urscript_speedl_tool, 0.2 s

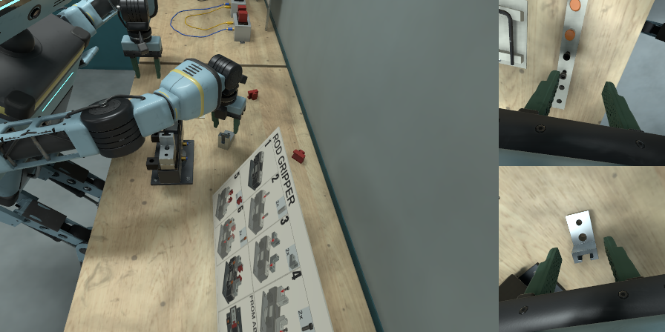R -21 614 692, 4 99 12, 95 0 -33, 56. L -292 563 871, 1 100 0, -99 1 -10, 56. Base. Camera 694, 7 75 65, 100 -9 0

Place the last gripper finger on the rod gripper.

speedl(in_tool([0.002, 0.000, 0.107, 0.00, 0.00, 0.00]), a=5) # right
rq_move(125) # right
speedl(in_tool([0.000, 0.000, 0.000, 0.00, 0.00, 0.00]), a=5) # left
rq_move(125) # left
set_base([0.000, 0.000, 0.00])
